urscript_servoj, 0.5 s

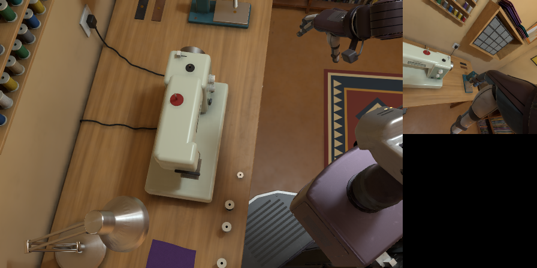R joints 5 126 20 143 99 -53 61, 346 -191 518, 0 0 -100, 99 11 0, 81, tips 13 -11 103, 20 89 104, 5 89 105, -8 33 57, -18 32 51. Torso joints 780. Camera 98 265 1253, 30 -16 -94, -59 -81 -5
servoj([0.0937, 2.1989, 0.3572, 2.4995, 1.7255, -0.9263, 1.0696])
rq_move(0)
set_thumb([0.013, -0.011, 0.103])
set_index([0.020, 0.089, 0.104])
set_middle([0.005, 0.089, 0.105])
set_ring([-0.008, 0.033, 0.057])
set_little([-0.018, 0.032, 0.051])
set_torso([0.780])

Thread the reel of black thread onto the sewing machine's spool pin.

servoj([0.4094, 1.8221, -0.2938, 2.4811, 1.5450, -0.8702, 0.4484])
set_thumb([0.013, -0.010, 0.103])
set_index([0.020, 0.088, 0.104])
set_middle([0.005, 0.088, 0.105])
set_ring([-0.009, 0.033, 0.056])
set_little([-0.018, 0.033, 0.050])
